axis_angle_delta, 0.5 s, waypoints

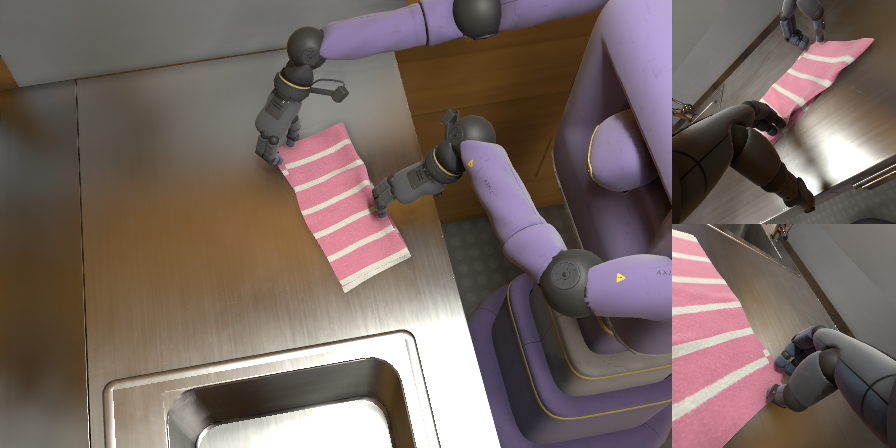R 630 -303 21, 0 0 -100, 79 61 0, 25, tips 17 20 106, 26 61 107, 7 61 107. L 430 -155 27, -7 -1 -100, -99 -9 7, 83, tips 17 11 104, 26 -92 106, 7 -92 106. Camera 662 502 1262, -7 -45 -89, -98 18 -1

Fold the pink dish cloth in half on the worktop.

right position: -0.1 -0.3 -0.7; thumb: 0.0 0.0 0.0; index: 0.0 0.0 0.0; middle: 0.0 0.0 0.0
left position: -0.3 -0.1 -0.7; thumb: 0.1 0.0 0.0; index: 0.0 0.0 0.0; middle: 0.0 0.0 0.0
